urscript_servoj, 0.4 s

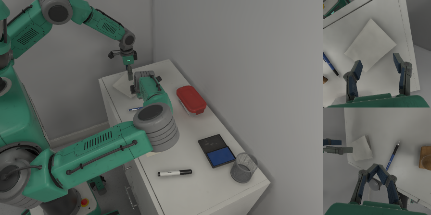R joints 107 19 64 96 -70 -35 82, 531 26 928, 14 54 -83, -21 -80 -56, 0. L joints 129 -13 -5 84 17 -45 -24, 582 217 897, 0 0 -100, 34 94 0, 76. Torso joints 281. Base. Camera 161 -704 1709, 38 56 -73, 83 -56 1
servoj([1.8679, 0.3305, 1.1221, 1.6746, -1.2297, -0.6171, 1.4306]) # right
rq_move(255) # right
servoj([2.2464, -0.2320, -0.0791, 1.4676, 0.2910, -0.7934, -0.4230]) # left
rq_move(87) # left
set_torso([0.281])
set_base([0.000, 0.000, 0.0000])

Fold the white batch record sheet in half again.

servoj([1.8683, 0.3308, 1.1229, 1.6745, -1.2288, -0.6179, 1.4301]) # right
rq_move(254) # right
servoj([2.2221, -0.2296, -0.0731, 1.4291, 0.2791, -0.8021, -0.1077]) # left
rq_move(55) # left
set_base([0.000, 0.000, -0.0001])
